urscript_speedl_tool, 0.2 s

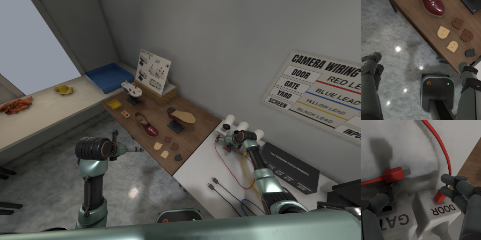R 302 756 437, -22 90 37, -86 -36 35, 66, tips 0 -42 142, 12 41 143, -12 41 143. L -270 551 276, -2 91 42, 100 0 6, 126, tips 0 75 145, 12 -74 147, -12 -74 147. Base. Camera 786, 0 76 65, 100 0 0

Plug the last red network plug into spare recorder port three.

speedl(in_tool([0.031, 0.007, -0.004, 0.00, 0.00, 0.00]), a=5) # right
rq_move(123) # right
set_thumb([0.000, 0.000, 0.000]) # right
set_index([0.000, 0.000, 0.000]) # right
set_middle([0.000, 0.000, 0.000]) # right
speedl(in_tool([0.000, 0.000, 0.000, 0.00, 0.00, 0.00]), a=5) # left
rq_move(0) # left
set_thumb([0.000, 0.000, 0.000]) # left
set_index([0.000, 0.000, 0.000]) # left
set_middle([0.000, 0.000, 0.000]) # left
set_base([0.000, 0.000, 0.00])
